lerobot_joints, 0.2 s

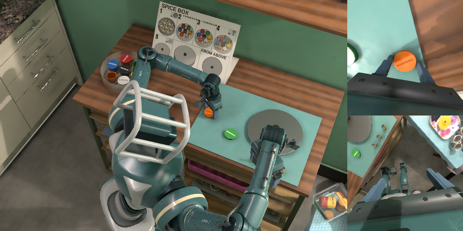R joints -15 139 44 107 141 -92 44, 351 -225 1132, 0 0 -100, 0 -100 0, 110. L joints 86 59 -95 110 -95 83 56, 428 262 822, 0 0 -100, -8 100 0, 63. Torso joints 308. Base. Camera -147 -690 2348, 22 54 -81, 90 -43 -4
{"right_j1.pos": -14.6, "right_j2.pos": 138.9, "right_j3.pos": 43.6, "right_j4.pos": 107.0, "right_j5.pos": 140.6, "right_j6.pos": -91.8, "right_j7.pos": 43.7, "right_grip.pos": 100, "left_j1.pos": 85.7, "left_j2.pos": 58.5, "left_j3.pos": -94.7, "left_j4.pos": 109.8, "left_j5.pos": -95.0, "left_j6.pos": 82.9, "left_j7.pos": 56.2, "left_grip.pos": 57, "t1.pos": 308.5, "forward.pos": 0.0, "left.pos": 0.0, "turn_left.pos": 0.0}

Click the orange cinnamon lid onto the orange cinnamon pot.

{"right_j1.pos": -14.6, "right_j2.pos": 138.9, "right_j3.pos": 43.6, "right_j4.pos": 107.0, "right_j5.pos": 140.6, "right_j6.pos": -91.8, "right_j7.pos": 43.7, "right_grip.pos": 100, "left_j1.pos": 85.7, "left_j2.pos": 58.5, "left_j3.pos": -94.7, "left_j4.pos": 109.8, "left_j5.pos": -95.0, "left_j6.pos": 82.9, "left_j7.pos": 56.2, "left_grip.pos": 43, "t1.pos": 308.5, "forward.pos": 0.0, "left.pos": 0.0, "turn_left.pos": 0.0}
